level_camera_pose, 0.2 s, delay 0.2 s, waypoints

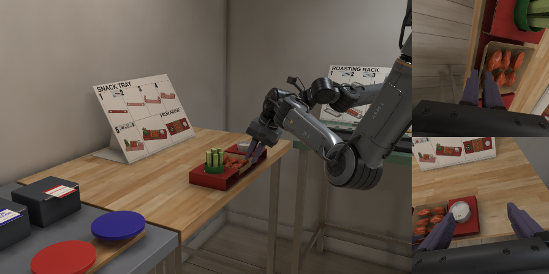R 234 322 1314, -71 57 41, 50 0 87, 94. L 145 404 1152, -35 92 20, -80 -40 45, 12. Base. Camera 461, 0 28 96, 100 1 0
R558580579429557541550500587094 L536601538465592520420460545012 B500500500

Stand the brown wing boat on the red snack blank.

R564579577429557541550500587094 L541593535459588523423452543052
